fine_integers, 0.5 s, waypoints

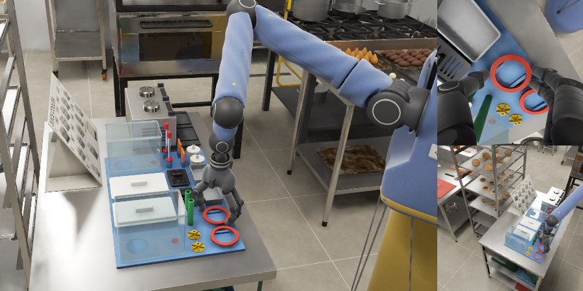R 478 -619 35, 1 0 -100, -2 100 0, 83, tips 0 -53 177, 15 52 178, -15 52 178. Base. Camera 1535 -42 1000, -75 -42 -51, -51 86 6
47841,-61914,3490,-276,31354,30,8329,0,-5342,17711,1517,5237,17808,-1517,5236,17808,0,0,0

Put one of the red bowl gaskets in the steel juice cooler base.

47858,-61908,3820,-278,31354,32,6539,0,-4405,17576,1517,4403,17720,-1517,4398,17720,16,53,6
